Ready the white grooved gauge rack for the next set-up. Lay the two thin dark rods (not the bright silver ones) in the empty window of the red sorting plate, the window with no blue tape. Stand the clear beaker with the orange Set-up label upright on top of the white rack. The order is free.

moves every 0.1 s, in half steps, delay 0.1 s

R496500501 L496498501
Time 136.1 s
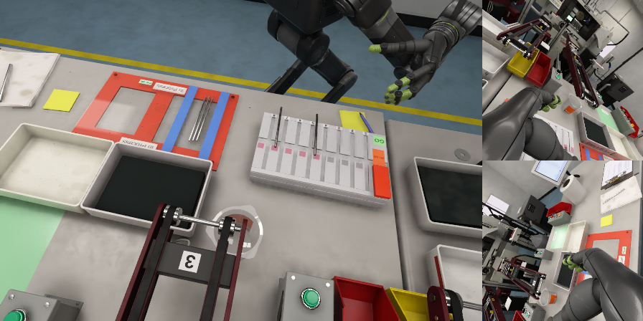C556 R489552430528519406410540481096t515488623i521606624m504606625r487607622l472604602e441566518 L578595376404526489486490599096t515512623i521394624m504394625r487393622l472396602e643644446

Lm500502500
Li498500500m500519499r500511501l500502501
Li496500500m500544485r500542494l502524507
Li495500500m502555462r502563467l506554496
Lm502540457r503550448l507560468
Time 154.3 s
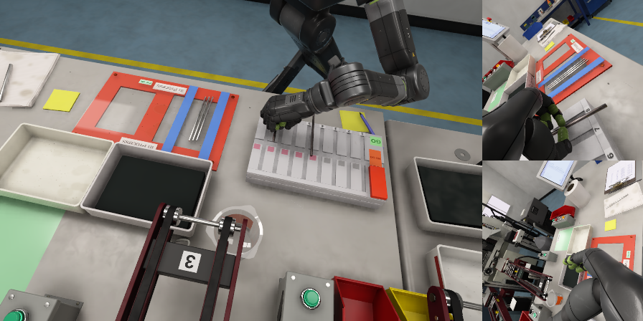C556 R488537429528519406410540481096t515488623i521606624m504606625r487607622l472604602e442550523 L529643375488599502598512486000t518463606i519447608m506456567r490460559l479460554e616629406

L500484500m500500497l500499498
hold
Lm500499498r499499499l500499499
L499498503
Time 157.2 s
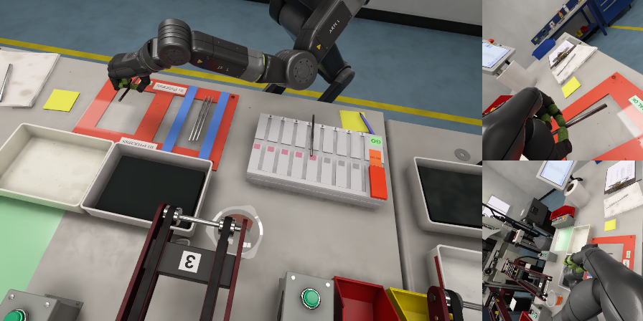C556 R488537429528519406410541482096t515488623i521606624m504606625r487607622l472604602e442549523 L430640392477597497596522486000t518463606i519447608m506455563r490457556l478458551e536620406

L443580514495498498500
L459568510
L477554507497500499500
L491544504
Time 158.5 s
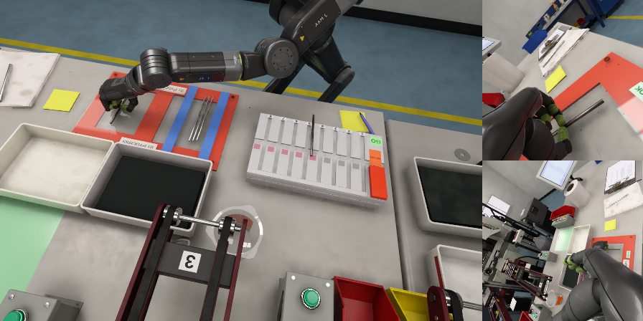C556 R488537429528519406410541481096t515488623i521606624m504606625r487607622l472604602e442549523 L420658395479598495597520486000t517463605i519447608m506455563r490457556l478458551e528619414

L501494502t501503501i500498500
L503492501t500504501i499497500
Lt500507502i499493500m500501502r500501501l500501501
Lt500504501i499493500m500501505r500501502l500500503
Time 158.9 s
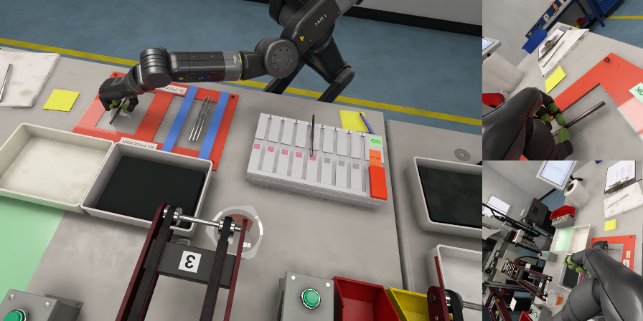C556 R488537429528519406411541481096t515488623i521606624m504606625r487607622l472604602e442549523 L420658395479598495597520486001t518466606i519445608m506455563r490457556l478458551e528619414

Lt500501500m500502507r500502506l500501504
Lm500501507r500501504l501503504
Lm500500506r500501506l501502505
Lm500500502r500501505
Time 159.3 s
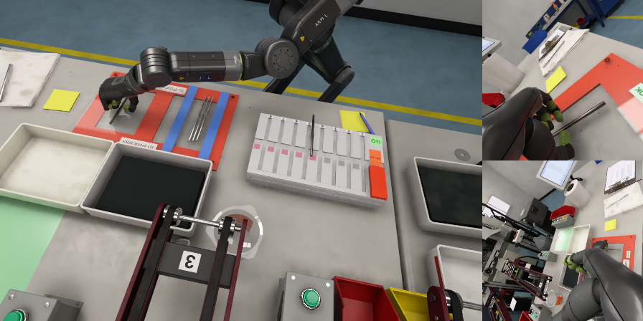C556 R488537429528519406410541481096t515488623i521606624m504606625r487607622l472604602e442549523 L420658395479598494597520486006t518469606i518438608m506457571r490459561l478461556e528619413

Lm500500502r500501503
L503496501m500499502r500500502l500500501
Lr500500501
hold
L503498501
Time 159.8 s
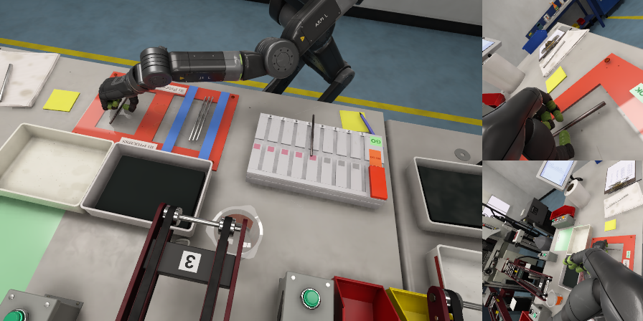C556 R488537429528519406410541481096t515488623i521606624m504606625r487607622l472604602e442549523 L420658395479598494597520486007t518469606i518437608m507456574r490460566l478461559e528620413

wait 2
L503490501
L504480500
L513464499501500502500
L525450497
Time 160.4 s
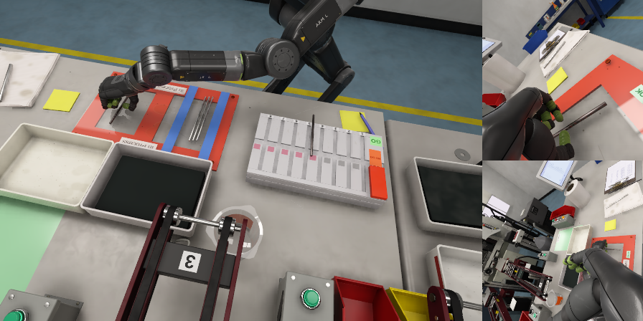C556 R488537429528519406410541481096t515488623i521606624m504606625r487607622l472604602e442549523 L421656394479598495597520486007t518469606i518437608m506456574r490460566l478461559e528619413

L545434493503500503500
L563422490503500503500
L578418486504500505500
L586414485506500504500
